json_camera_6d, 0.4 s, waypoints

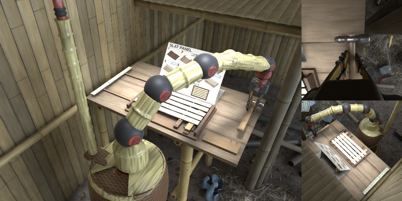R 585 39 1388, -1 80 60, 85 33 -42, 22. Base. Camera 1713, -2 -80 -61
{"arm": {"position": [0.585, 0.039, 1.388], "rotation": [0.534, -0.507, 0.677, 0.846, 0.330, -0.419], "gripper": 0.022}, "base": [0.000, 0.000, 0.000]}

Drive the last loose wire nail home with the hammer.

{"arm": {"position": [0.587, 0.062, 1.407], "rotation": [0.535, -0.512, 0.672, 0.845, 0.325, -0.425], "gripper": 0.000}, "base": [0.000, 0.000, 0.000]}
